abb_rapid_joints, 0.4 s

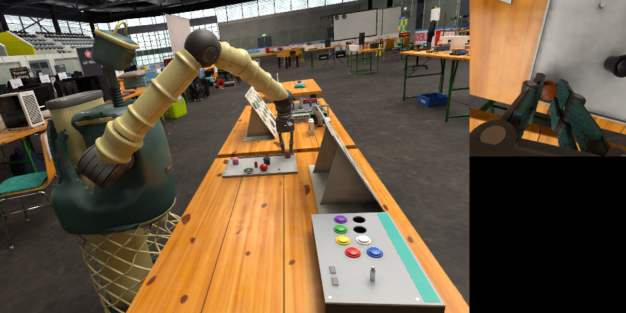R joints 133 -10 45 87 -32 -55 -32, 689 241 52, 0 0 -100, -100 -2 0, 21. Torso joints 453. Base. Camera 727 -1064 515, -21 92 -34, 98 17 -13
MoveAbsJ [133.2,-10.4,45.0,87.0,-31.7,-55.5,-32.1], vmax, fine, tool0;
g_MoveTo 20.8;
Set_torso [453.4];
Set_base [0.0,0.0,0.0];

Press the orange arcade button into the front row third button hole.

MoveAbsJ [135.8,-6.7,44.6,91.2,-31.9,-55.1,-33.2], vmax, fine, tool0;
g_MoveTo 0.1;
